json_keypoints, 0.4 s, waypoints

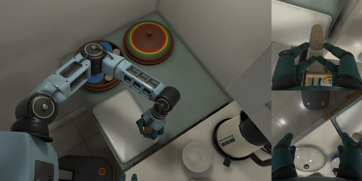R 348 16 1098, 0 0 -100, 0 100 0, 112, tips 19 -66 131, 19 66 131, -19 66 131, -19 -66 131. L 403 260 982, -27 -32 -91, 75 -66 1, 32, tips 18 24 130, 19 -24 131, -19 -8 126, -19 8 126. Base. Camera 372 61 1898, -2 38 -93, 100 6 0
{"right": {"points": [348.7, 16.6, 1218.2, 348.4, -49.5, 1098.4, 348.4, 82.2, 1098.1], "thumb": [18.6, -65.8, 131.2], "index": [18.6, 65.7, 131.2], "middle": [-18.6, 65.7, 131.2], "ring": [-18.6, -65.7, 131.2]}, "left": {"points": [435.8, 297.8, 1091.5, 422.8, 242.6, 982.6, 383.7, 276.9, 982.3], "thumb": [18.1, 23.7, 130.4], "index": [18.6, -24.5, 131.1], "middle": [-18.6, -7.6, 126.0], "ring": [-18.6, 7.7, 126.1]}, "base": [0.0, 0.0, 0.000]}

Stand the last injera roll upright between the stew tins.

{"right": {"points": [348.1, 16.6, 1218.4, 348.0, -49.4, 1098.4, 348.0, 82.3, 1098.3]}, "left": {"points": [341.9, 372.5, 1131.0, 322.4, 321.6, 1022.5, 294.1, 346.1, 1022.5], "thumb": [18.1, 11.2, 127.0], "index": [18.6, -5.7, 125.2], "middle": [-18.6, -6.6, 125.5], "ring": [-18.6, 6.9, 125.6]}, "base": [0.1, -0.1, 0.001]}
